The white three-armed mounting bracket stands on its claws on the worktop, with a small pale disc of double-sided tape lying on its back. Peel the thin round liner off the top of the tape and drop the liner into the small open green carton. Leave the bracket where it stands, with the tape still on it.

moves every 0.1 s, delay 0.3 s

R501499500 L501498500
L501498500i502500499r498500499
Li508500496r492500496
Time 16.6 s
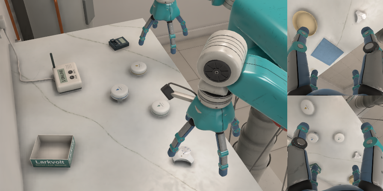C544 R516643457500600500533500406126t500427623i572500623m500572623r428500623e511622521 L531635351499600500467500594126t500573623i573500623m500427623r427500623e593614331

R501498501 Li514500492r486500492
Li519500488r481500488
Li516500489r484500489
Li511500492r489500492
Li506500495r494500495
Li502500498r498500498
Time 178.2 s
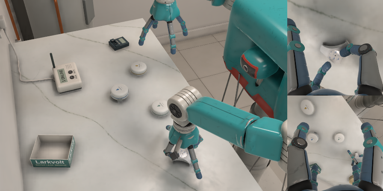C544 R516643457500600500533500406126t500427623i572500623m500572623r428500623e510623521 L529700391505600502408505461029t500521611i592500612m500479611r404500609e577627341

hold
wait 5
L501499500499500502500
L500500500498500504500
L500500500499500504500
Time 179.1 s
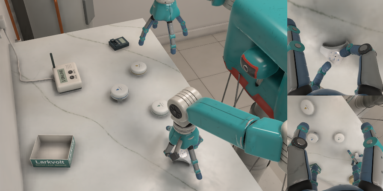C544 R516643457500600500533500406126t500427623i572500623m500572623r428500623e510623521 L529700391505600502408505461029t500521611i592500612m500479611r404500609e577627340

L501499500
hold
hold
Lt500497500i505500496m500504500
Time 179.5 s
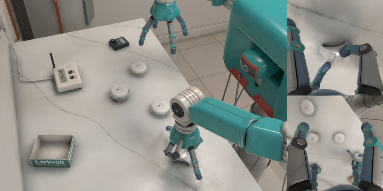C544 R516643457500600500533500406126t500427623i572500623m500572623r428500623e510623521 L528700391501600501408501461029t500521611i592500612m500479611r404500609e577627340

Lt500496500m500505500
Lt500496500m500505500
Lt500501500m500501500
Lt500500499i499500500m500502499r501500501
Lt500499499r502500502
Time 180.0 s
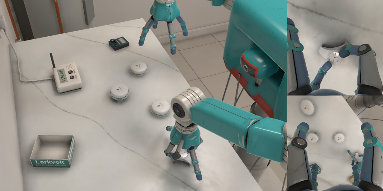C544 R516643457500600500533500406126t500427623i572500623m500572623r428500623e510623521 L529701391500600501408501461024t500519611i594500611m500481611r404500609e577627340

Li498500502m500502499
Lt500499500r502500502
hold
Li501500499
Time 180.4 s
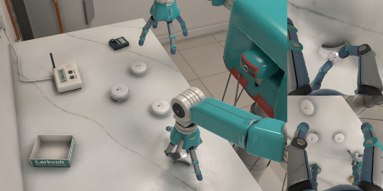C544 R516643457500600500533500406126t500427623i572500623m500572623r428500623e510623521 L529701390500600501408501461022t500518610i593500611m500483611r405500610e577627340

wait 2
Lm500501500
Lt500500499m500501500
Lt500502500m500498500
Lt500503500m500497500
hold
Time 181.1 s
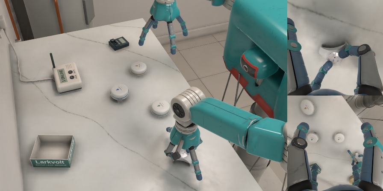C544 R516643457500600500533500406126t500427623i572500623m500572623r428500623e510623521 L529701391500600501408501461022t500518611i593500612m500483611r407500611e577627340

Lt500501500i501500499r499500499
hold
Lm500499500
Li502500499r498500498
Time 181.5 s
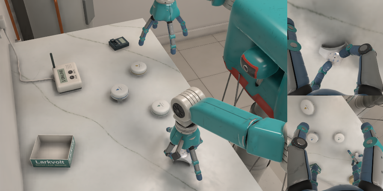C544 R516643457500600500533500406126t500427623i572500623m500572623r428500623e510623521 L529701391500600501408501461027t500521610i593500611m500481611r407500611e577627340

Lt500500501r497500497
Lt500495501i502500498m500505500r496500496
Lm500505500
hold
Lt500499499i502500499m500502499r497500497
Li501500499r498500498
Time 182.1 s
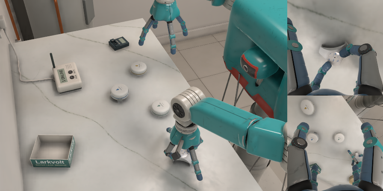C544 R516643457500600500533500406126t500427623i572500623m500572623r428500623e510623521 L529700391500600501408501461026t500520611i594500610m500480611r408500612e577627340

Lt500500499r499500499
Li499500501
Li497500502
hold
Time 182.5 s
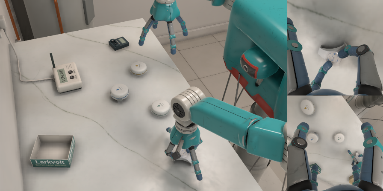C544 R516643457500600500533500406126t500427623i572500623m500572623r428500623e510623521 L529700391500600501408501461022t500517611i594500610m500482611r408500612e577627340

hold
Lt500499500i498500501m500502499r498500498
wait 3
Lm500501500r498500499
Lt500500499m500501500r499500499
Lt500501500m500499500
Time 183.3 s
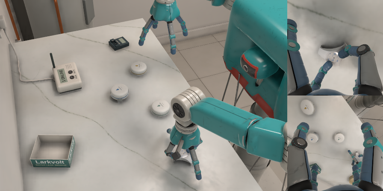C544 R516643457500600500533500406126t500427623i572500623m500572623r428500623e510623521 L529700391500600501408501461022t500518611i590500613m500483611r411500615e577627340

L501498500499500500500
L501497500499500501500
hold
Li503500498r497500498
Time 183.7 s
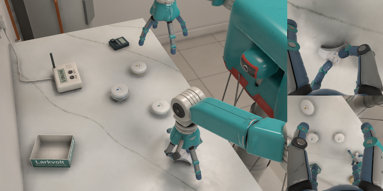C544 R516643457500600500533500406126t500427623i572500623m500572623r428500623e510623521 L529701390500600501408501461022t500518611i589500613m500483611r411500614e577627340

Li504500497r496500497
Li505500497r495500496
Li504500497
Li503500498r498500498
hold
Li501500499r499500499
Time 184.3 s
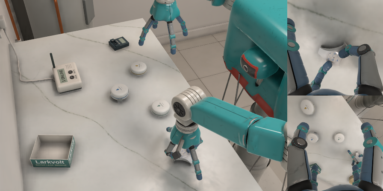C544 R516643457500600500533500406126t500427623i572500623m500572623r428500623e510623521 L529700390499600500408500461023t500518611i594500610m500482611r406500611e577627340

L500499501r497500498
L501499501501500499500
L501499500501500498500i502500498r498500498
hold
hold
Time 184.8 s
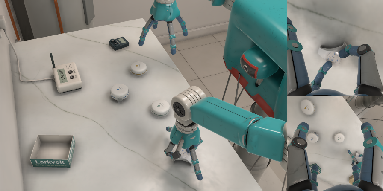C544 R516643457500600500533500406126t500427623i572500623m500572623r428500623e510623521 L528700391500600500408500461023t500518611i595500610m500482611r405500610e577627340

hold
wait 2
Lt500499500i501500499m500502499
Li499500500r503500502
Li501500499r500500501
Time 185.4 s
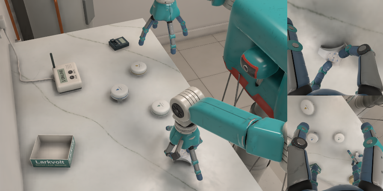C544 R516643457500600500533500406126t500427623i572500623m500572623r428500623e510623521 L528700390501600501408502461023t500518611i595500610m500482611r404500608e577627340

Lt500499499i501500499m500502499r502500502
Li501500499r502500502
Lr504500503
Lt500499500
Lt500500501i504500496m500500501r497500497
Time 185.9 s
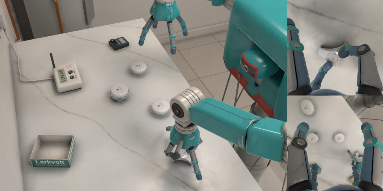C544 R516643457500600500533500406126t500427623i572500623m500572623r428500623e510623521 L529700390501600501408502461021t500518611i593500612m500483611r405500609e577627340

Lt500499500i504500497m500501500r498500498
Li503500498r499500500
Li504500496r498500498
hold
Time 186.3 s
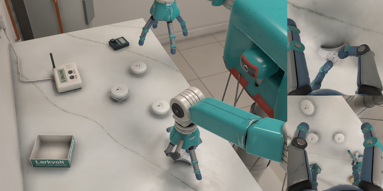C544 R516643457500600500533500406126t500427623i572500623m500572623r428500623e510623521 L529700390501600501408502461019t500517611i592500613m500484610r407500611e577627340

Lt500501501i503500497m500498501
Lt500502501i502500498m500497501r497500497
Lt500503501i502500498m500496501r497500497
hold
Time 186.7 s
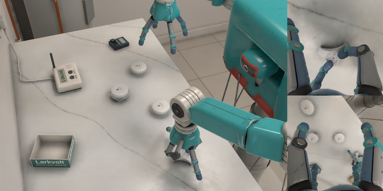C544 R516643457500600500533500406126t500427623i572500623m500572623r428500623e510623521 L529700390501600501408502461018t500516610i593500611m500485610r407500611e577627340

Li502500498
Li502500498
L502499501499500501500i502500498
L502499501499500502500r495500495
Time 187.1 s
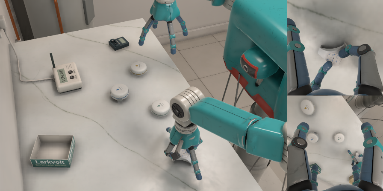C544 R516643457500600500533500406126t500427623i572500623m500572623r428500623e510623521 L529700390501600501408502461024t500519611i592500612m500482611r407500612e577627340

hold
hold
Lr497500497
Lm500499501r497500497
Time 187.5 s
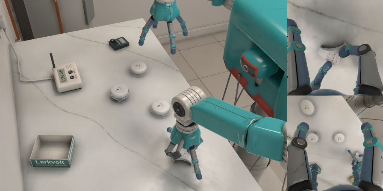C544 R516643457500600500533500406126t500427623i572500623m500572623r428500623e510623521 L529700391500600500408500461024t500519611i590500614m500482611r407500612e577627340

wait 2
L501498500m500498501
L501497500t500502500m500496501
hold
L501497501t500501500
L502497501500502500500m500500501
L503498501500504500500t500499500i506500495m500501500
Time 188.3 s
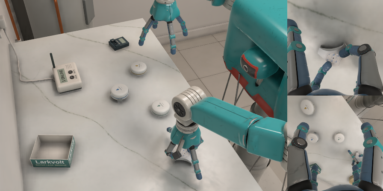C544 R516643457500600500533500406126t500427623i572500623m500572623r428500623e510623521 L529700391500600500408500461027t500520611i590500614m500480611r407500612e578627340

Lt500498499i505500496m500503498r498500498
Lt500498500i506500495m500503499r496500497
L501499501t500499499i503500498m500503498r497500498
L501499501i500500499m500502500r498500498
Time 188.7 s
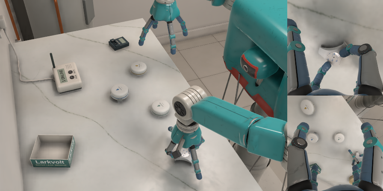C544 R516643457500600500533500406126t500427623i572500623m500572623r428500623e510623521 L529700391500600500407500464028t500520611i592500613m500479612r407500612e578627340

Lt500501500i501500499m500499500r497500497
L501499500t500499500i499500500m500501500r499500499
Lt500499500i498500502r502500501
Li496500503r504500503
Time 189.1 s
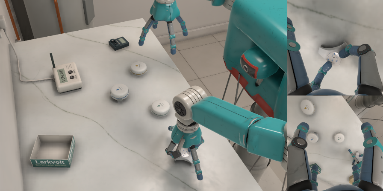C544 R516643457500600500533500406126t500427623i572500623m500572623r428500623e510623521 L529700391500600500407500464024t500519610i594500610m500482610r406500610e578627340

Lt500500501i502500498m500500501r499500499
Lm500499501
Li504500497
Li502500499
Lr499500499
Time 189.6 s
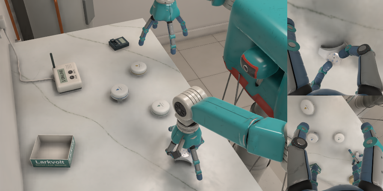C544 R516643457500600500533500406126t500427623i572500623m500572623r428500623e510623521 L529700391500600500407500464023t500518611i592500611m500482610r407500611e578627340

hold
hold
L501498500
L501497500
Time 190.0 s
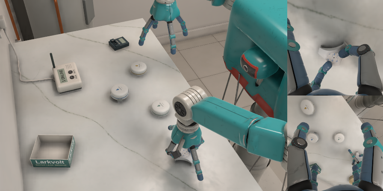C544 R516643457500600500533500406126t500427623i572500623m500572623r428500623e510623521 L529700391500600500407500464024t500518611i596500608m500482611r404500609e578627340

hold
L501497501t500502499m500498500
L502498501500500501500
L503498501t500501500
L502498501499500501500
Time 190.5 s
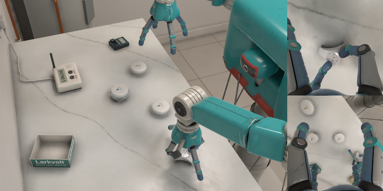C544 R516643457500600500533500406126t500427623i572500623m500572623r428500623e510623521 L529700391500600500407500464024t500518611i596500609m500482611r404500608e578627340

hold
hold
L501499500
L501500500
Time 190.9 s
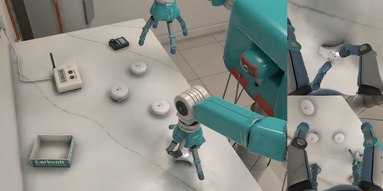C544 R516643457500600500533500406126t500427623i572500623m500572623r428500623e510623521 L530700391499600500407499464027t500520611i596500609m500480611r404500608e578626339

hold
hold
hold
hold
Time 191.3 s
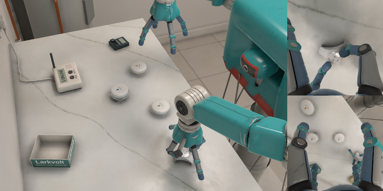C544 R516643457500600500533500406126t500427623i572500623m500572623r428500623e510623521 L530700391499600500407499464027t500520611i596500609m500480611r404500608e578626340

Lt500501500
hold
hold
L500498500501500500500
L500498500501500499500
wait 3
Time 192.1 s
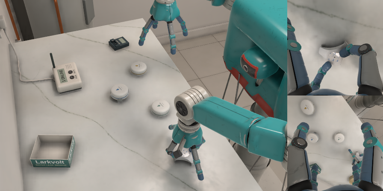C544 R516643457500600500533500406126t500427623i572500623m500572623r428500623e510623521 L530700391499600500407499464028t500520611i596500609m500480611r404500608e578627339

Lt500499500m500501500
Lt500498499i499500501m500502499r502500502
Lt500497500i500500499m500503500r499500500
Lt500499499i499500500m500502499r501500501
Lt500499500i499500501r503500502
Li502500498m500501500r500500501
Li502500498m500501500r501500501
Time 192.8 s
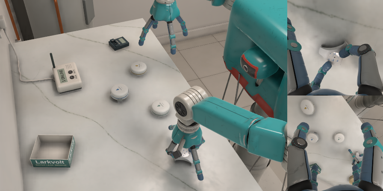C544 R516643457500600500533500406126t500427623i572500623m500572623r428500623e510623521 L530700391500600500407500464025t500519611i596500609m500481611r404500609e578627339

Li501500499r502500502
Li503500498r499500499
Lt500499500i502500498m500501500r500500501
Lt500498501i503500497m500501501r497500498
Lt500499500i501500499m500501500r499500500
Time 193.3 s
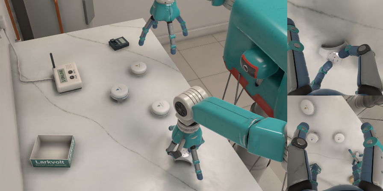C544 R516643457500600500533500406126t500427623i572500623m500572623r428500623e510623521 L530700391500600500407500464022t500518611i593500612m500483610r406500611e578627339

Li498500501m500501500r501500501
Lt500499500i501500499m500500501r499500499
hold
hold
hold
